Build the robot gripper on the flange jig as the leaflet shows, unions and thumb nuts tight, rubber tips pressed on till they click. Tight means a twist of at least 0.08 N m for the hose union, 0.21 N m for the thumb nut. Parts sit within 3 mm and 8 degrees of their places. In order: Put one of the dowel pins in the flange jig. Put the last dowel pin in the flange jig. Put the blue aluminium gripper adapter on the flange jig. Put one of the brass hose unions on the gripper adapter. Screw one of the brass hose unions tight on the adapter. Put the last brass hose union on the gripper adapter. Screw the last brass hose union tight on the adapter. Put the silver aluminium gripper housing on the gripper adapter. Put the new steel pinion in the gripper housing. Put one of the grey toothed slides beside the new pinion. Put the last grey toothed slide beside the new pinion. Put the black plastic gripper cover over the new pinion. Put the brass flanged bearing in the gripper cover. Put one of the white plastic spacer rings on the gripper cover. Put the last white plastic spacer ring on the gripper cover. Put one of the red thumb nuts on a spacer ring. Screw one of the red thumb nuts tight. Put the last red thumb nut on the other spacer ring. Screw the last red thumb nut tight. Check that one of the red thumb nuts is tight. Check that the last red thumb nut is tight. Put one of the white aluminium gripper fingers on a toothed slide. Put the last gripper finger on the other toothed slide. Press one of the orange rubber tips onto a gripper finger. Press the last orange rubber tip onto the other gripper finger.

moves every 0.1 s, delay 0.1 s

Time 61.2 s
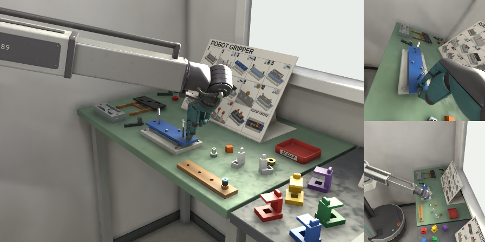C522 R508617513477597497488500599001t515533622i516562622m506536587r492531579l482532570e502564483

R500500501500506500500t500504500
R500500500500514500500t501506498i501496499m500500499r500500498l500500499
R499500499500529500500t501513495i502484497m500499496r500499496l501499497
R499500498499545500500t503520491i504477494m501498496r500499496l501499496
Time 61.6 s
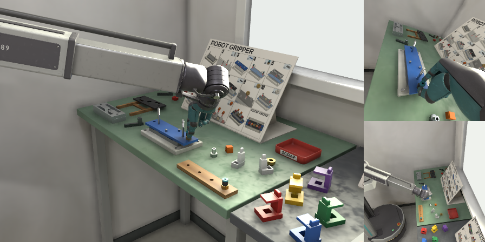C522 R508617513477597502511500599000t514537621i516562622m506536585r492531577l482532569e496563480

R498500498499554500500i503482494m501498496r500499496l502499496
R498500499500556499500t505522491i503480493m500498496r500499496l502499496
R497500499500555499500m500498496r500499496l501500496
R497500500499554499500m500499496r500499496l501499496
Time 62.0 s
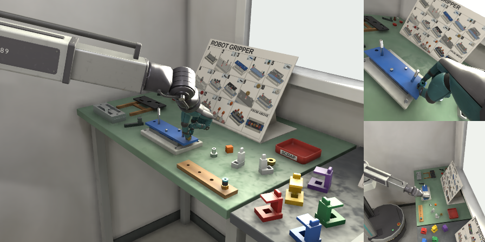C522 R508617512485597518579501561000t513538621i518561622m506533580r492530572l484531563e472562480

R497501501499549499500i501480493m500499496r500499496l501499496
R497501502499545499500m500499496r500499496
R497500502499543499500t507521490m500499496r500499496l500500498
R498500502499542499500m500499496r500499496
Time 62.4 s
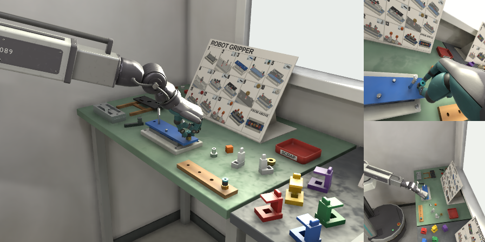C522 R507617512499597523600502497000t514538621i516561622m507533576r492528568l484530559e457562491

R499501503499543499500m500499496r500500496l500501499
R500500503499539499500
R501500502499523499500t505521491m500500497l500501499
hold
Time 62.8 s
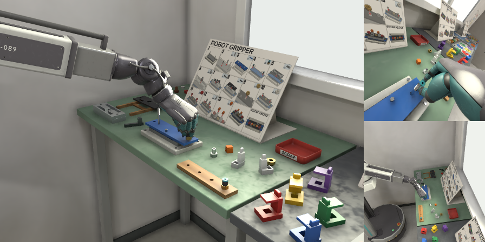C522 R507617513511597520586501449000t514538621i516561622m507532572r492528565l483531557e454562504

Rm500501498r499500497
hold
R501500501499499500500t504515494i502487496r500500499
R502500501499496500500t501504499i500497500m500500501r500500501
R502500501500489500500t500499500i500501500m500499501
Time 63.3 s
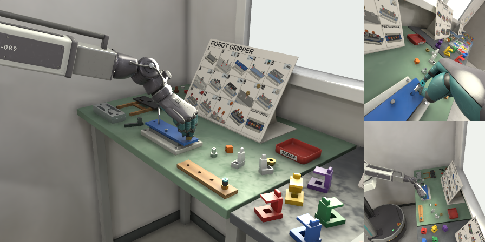C522 R507617513511598520587500451000t514537622i516562622m507533570r492528564l483531556e454562504

R502500501500476500500
R502501500500464501500t501500500
R502501499500459500500t500499500i500500499
R503500499501459500500
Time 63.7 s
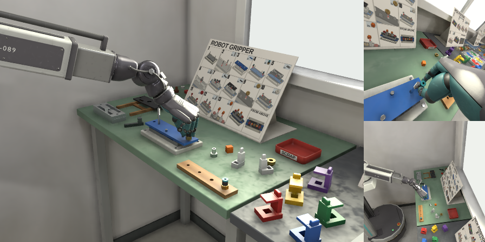C522 R507617513501598522599502487000t514536622i516563622m507532571r492528565l483531557e456562493

R503499500501459500500t500500499
R504499501501455500500i500500499
R504500502501448500500i500500499
R503500503502443500500
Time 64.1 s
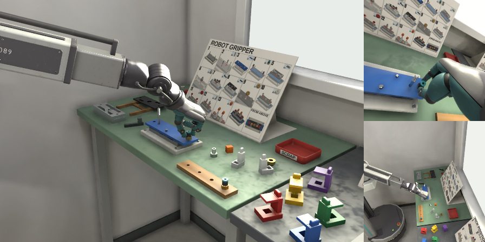C522 R507617513487598517582501557000t514535621i516563622m507532571r492528565l483531557e470562481

R503499503502440501500
R502499503501441501500t501498501i499506501m499504516r499503513l499501513
R502500503501441501500i500505502l499501514
R501500503501454501500i500503501
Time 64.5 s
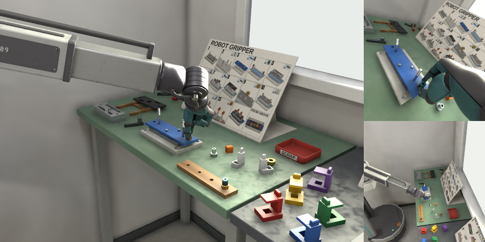C522 R508617513478598501509500600003t515533622i515568623m506534584r491530576l482531567e496563481

R501499502500477502500i500497500m500502503l500501504
Rt500497500i500498500
R500500500500499501500i500498500
hold
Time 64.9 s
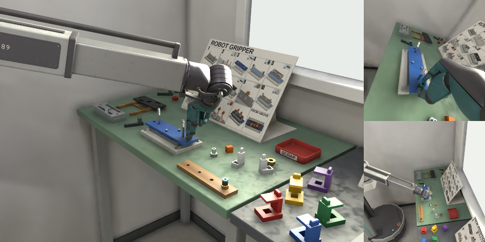C522 R508617513477597497488500599005t515531622i515566623m506536587r491531579l482532570e502563483

hold
Rt500504500i500497500
Rt500506500i500495499
hold
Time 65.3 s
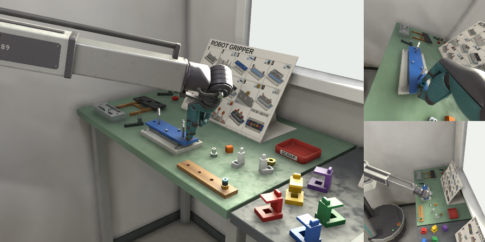C522 R508617513477597497488500599002t515533622i516563622m506536587r491531579l482532570e502564483

R501500501500502500500t500504500i500499500
R501500501500508500500t501505498i501496500m500500499r500500498l501500500
R500500500500517500500t502513494i502488497m500498496r500499496l501500497
R499501499500534500500t502520490i503480493l502499496
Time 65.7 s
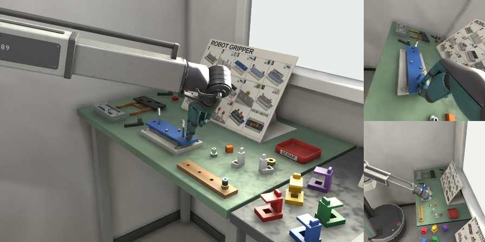C522 R508617513477597502508500600000t515536621i516561622m506535584r491531577l482532568e499564481

R498500499499548500500i503481494m501498496r500499496l502499496
R498500498499554499500t503521491i503480493m501498496r500499496l502499496
R498500498500556499500t505521491m500499496r500499496l501499496
R497500499500555499500m500499496r500499496l501499496
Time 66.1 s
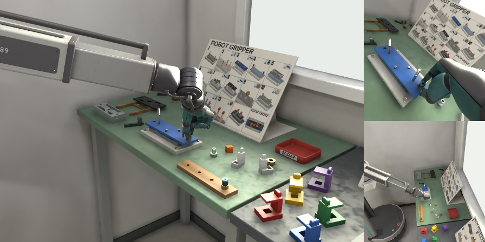C522 R508617513483597516570501572000t513537621i516560622m507533580r491530573l484530563e476563479

R497501500499552499500m500499496r500499496l501500497
R497501501499548499500m500499496r500499496l501500497
R497501502499544499500m500499496r500499496
R498501503499541499500t506520491m500499496r500499496l500500498
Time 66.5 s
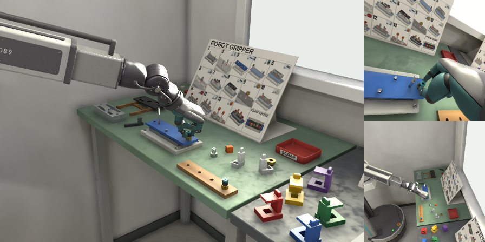C522 R507617512497597523600501509000t513537621i516560622m507532575r492529569l484530559e458562489

R498501503499541500500
R498501503499543500500m500500497r500500496l500501499
R499500503499536499500
R501500502499519499500
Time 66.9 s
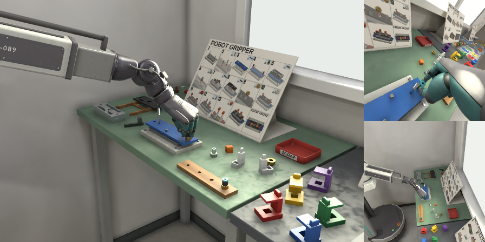C522 R507617513511597521587501450000t513537621i516561622m507532571r492528566l483531557e454562503

R501500502m500500498r500500497
hold
hold
R501500501499496500500t504511496i502489497r500500499
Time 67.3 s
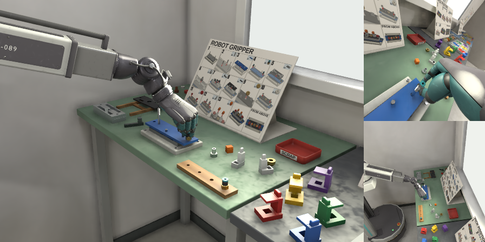C522 R507617513511597520586501448000t513537621i516560622m507532570r492528565l483531556e454562505

R501500501499491500500t500501500i500499500m500500501r500500501l500500501
R502501501500478500500t500499500i500501500l500500501
R502501501500465501500l501500500
R502500499500460500500t500499500i500499500l500500499
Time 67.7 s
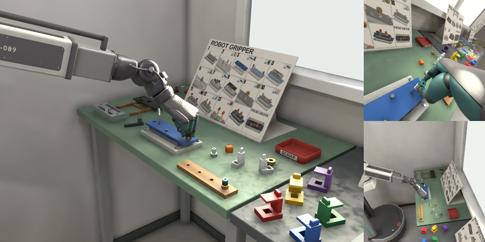C522 R507618513504598522597501477000t513536621i516563622m507532571r492528566l483531557e455562497

R503500499501459500500i500499500r500500499
R503500500501459500500
R504500501501456500500
R504500501501449500500t500501499i500499499l500500501
